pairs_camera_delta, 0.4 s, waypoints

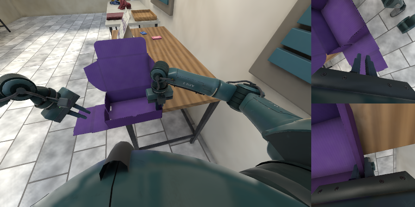R 17 22 570, 0 66 75, 97 -19 16, 9. L -296 44 477, 33 42 84, -47 85 -24, 14. Base. Head -14 49. Camera 1254, 0 -66 -75

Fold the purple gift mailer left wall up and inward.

R: position x=-2 y=+3 z=+3 rotation rx=+0.0 ry=+0.0 rz=-0.3 grip=-9 | L: position x=-40 y=+36 z=-5 rotation rx=+5.2 ry=+12.0 rz=+12.1 grip=-5 | base forward=+0 left=+0 turn_left=+0.0
